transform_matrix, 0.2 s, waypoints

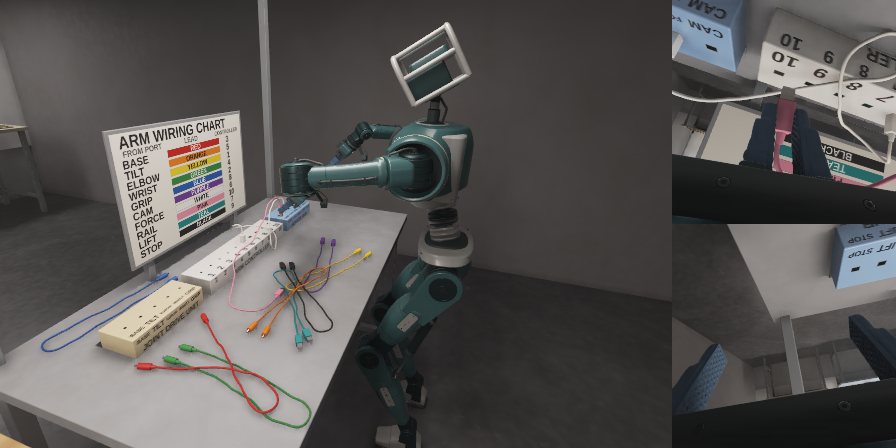R 461 -345 206, 64 0 -77, 0 100 0, 110. L 518 63 128, 74 -5 -67, -4 99 -11, 15. Base. Camera -38 1204 598, 27 -88 -39, -95 -31 3
right matrix: -0.766 0.001 0.643 0.461 0.002 1.000 0.001 -0.345 -0.643 0.002 -0.766 0.206; gripper: 0.110
left matrix: -0.673 -0.036 0.739 0.518 -0.108 0.993 -0.050 0.063 -0.732 -0.113 -0.672 0.128; gripper: 0.015
base: 0.000 0.000 0.000

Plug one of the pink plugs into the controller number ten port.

right matrix: -0.766 0.000 0.643 0.461 0.001 1.000 0.002 -0.345 -0.643 0.002 -0.765 0.206
left matrix: -0.655 0.013 0.756 0.542 -0.011 1.000 -0.027 0.051 -0.756 -0.025 -0.655 0.113; gripper: 0.000
